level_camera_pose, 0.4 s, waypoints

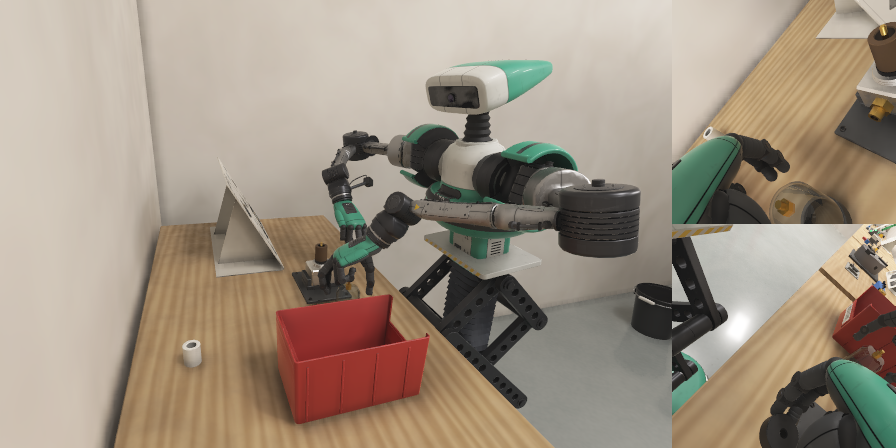R 71 428 1019, 2 100 1, 43 0 -90, 28, tips 15 25 124, 24 68 125, 6 69 125, -10 43 56, -22 42 51. L 45 417 767, 1 100 0, 100 -1 -7, 77, tips 15 -1 125, 24 -93 126, 6 -93 125, -10 -41 63, -21 -40 56. Base. Camera 511, 1 33 94, 100 -4 0
R518607505502600501543500410028t500500500i500500500m500500500r500500500l500500500 L511604442501600500600499493077t500500500i500500500m500500500r500500500l500500500 B500500500

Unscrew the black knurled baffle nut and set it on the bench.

R522623508502600501543500410014t502522494i499489497m500489496l501499501 L505590439501600500600499493077t500501500i500499500m500499500r500500502l500500501
